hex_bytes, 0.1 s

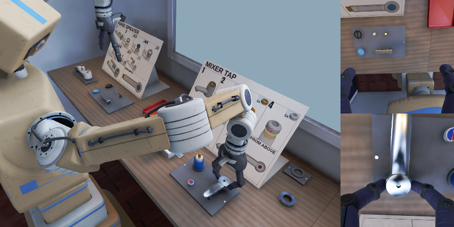R 177 639 466, -5 100 -4, -64 0 77, 31, tips 0 -23 146, 0 25 146. L -247 406 929, 0 100 0, 64 0 -77, 126, tips 0 75 146, 0 -74 147. Base. Camera 677, 0 62 79, 100 0 0

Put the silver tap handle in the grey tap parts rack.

80980180E800800800DE3800800800800800800800800800800800800000800800800800800800800800800
